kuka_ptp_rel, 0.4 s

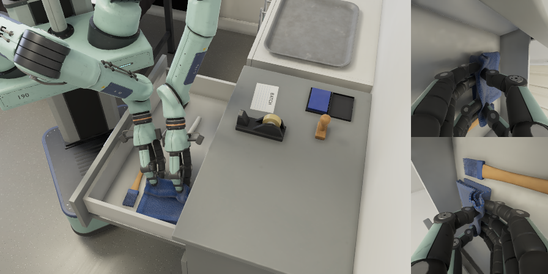R joints -23 81 22 110 -148 90 -32, 538 103 52, 69 -13 -71, -56 52 -65, 0, tips 0 -9 176, 15 15 176, -15 10 178. L joints 10 56 -1 128 7 -51 146, 596 166 53, 63 -23 -74, 56 -52 64, 0, tips 0 12 176, 15 -8 178, -15 -12 177. Torso joints 498. Camera 1215 -55 1094, -56 28 -78, 44 90 0

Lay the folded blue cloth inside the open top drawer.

R: PTP_REL {A1 -0.76, A2 0.37, A3 0.25, A4 -0.38, A5 0.57, A6 0.33, A7 -0.15}
L: PTP_REL {A1 1.56, A2 -0.35, A3 0.23, A4 0.50, A5 -1.91, A6 -0.20, A7 0.25}
